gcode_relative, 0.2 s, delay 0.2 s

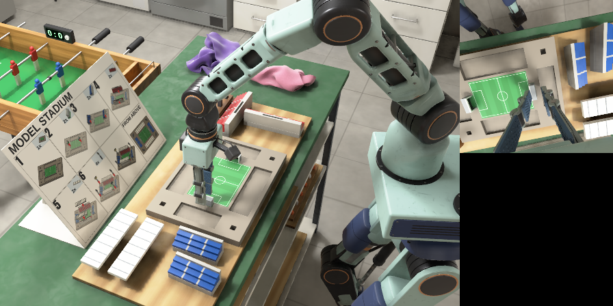R 501 26 79, 2 2 -100, 28 96 3, 26. Base. Camera 379 912 1016, 5 -74 -67, -100 -7 0

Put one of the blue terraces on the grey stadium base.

G91 G1 X0.8 Y38.1 Z1.0 A-0.4 B-0.1 C15.7 S76.5
